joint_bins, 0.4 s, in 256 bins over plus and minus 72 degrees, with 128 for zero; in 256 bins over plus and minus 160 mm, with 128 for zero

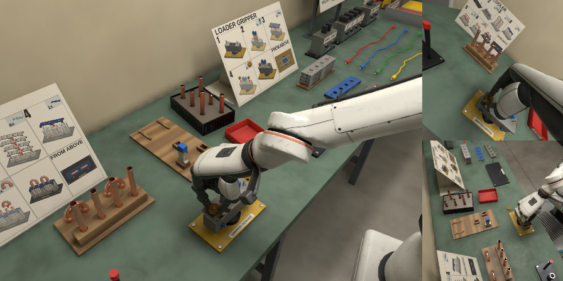R joints -12 -11 133 -33 28 31, 526 81 106, -1 -1 -100, 100 -8 0, 6, tips 20 47 176, 22 88 178, 10 62 91, -14 58 81, -31 58 73. Torso joints 430. Base. Camera 314 508 724, 35 -67 -66, -88 -47 1

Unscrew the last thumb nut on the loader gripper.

137 128 128 179 122 56 0 128 128 128 128 128 128 128 129 128 128 130 127 128 128 127 128 128 128 128
